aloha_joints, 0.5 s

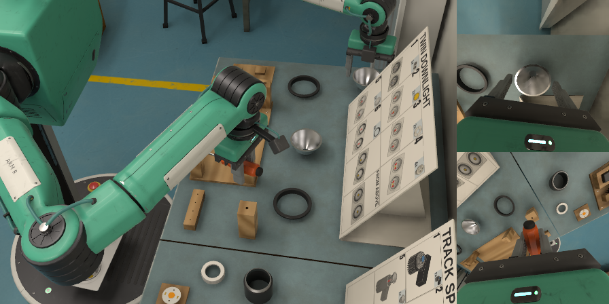R joints 91 49 -78 104 -86 102 -102, 574 -251 1008, 0 1 -100, -39 -92 0, 24. L joints 81 19 -80 41 -101 88 -79, 807 249 853, 0 0 -100, 98 -17 0, 87. Torso joints 572. Base. Camera 738 -957 1868, -18 65 -74, 98 19 -6
[1.421, 0.338, -1.394, 0.716, -1.761, 1.543, -1.377, 0.79, 1.584, 0.852, -1.358, 1.813, -1.506, 1.780, -1.773, 0.22, 0.572, 0.000, 0.000, 0.000]

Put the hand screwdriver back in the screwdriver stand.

[1.420, 0.341, -1.394, 0.719, -1.761, 1.543, -1.377, 0.79, 1.584, 0.849, -1.358, 1.814, -1.506, 1.780, -1.768, 0.00, 0.572, 0.000, 0.000, 0.000]
